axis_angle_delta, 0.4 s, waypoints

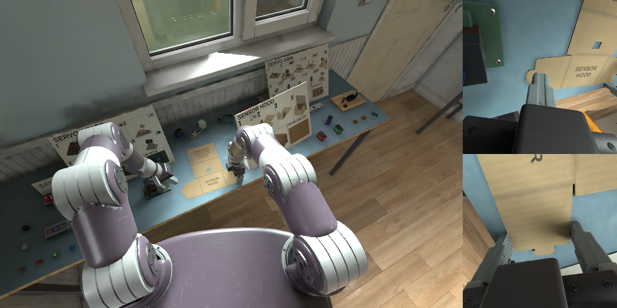R 503 -61 13, 1 0 -100, 96 28 1, 81. L 455 219 76, 12 -40 -91, 25 -88 41, 0. Base. Camera 14 -3 944, 55 -4 -84, -7 -100 0

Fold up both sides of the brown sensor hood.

right position: 0.1 -0.3 2.3; rotation: 0.89 0.38 0.24 4.2; gripper: 7.1
left position: -0.5 -0.5 -0.2; rotation: -0.06 0.08 1.00 1.0; gripper: 0.0
base: 0.0 0.0 0.0
